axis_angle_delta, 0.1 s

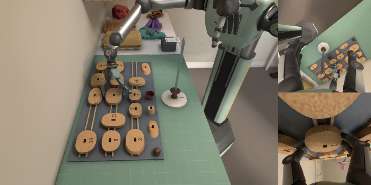R 733 -236 837, 29 46 -84, -80 60 6, 89, tips 0 -55 146, 23 49 147, 0 51 147, -23 96 134. L 433 147 1245, -2 12 -99, 98 19 0, 126, tips 0 76 145, 23 -74 147, 0 -74 147, -23 -74 147. Base. Camera 1121 489 1575, -46 -58 -67, -78 62 0

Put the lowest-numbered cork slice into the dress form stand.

right position: 0.0 -0.1 0.4; gripper: 7.3; thumb: 0.0 1.6 -0.1; index: 0.0 -1.3 -0.1; middle: 0.0 -1.4 -0.1; ring: 0.0 -0.5 0.3
left position: 0.0 0.0 0.0
base: 0.0 0.0 0.0
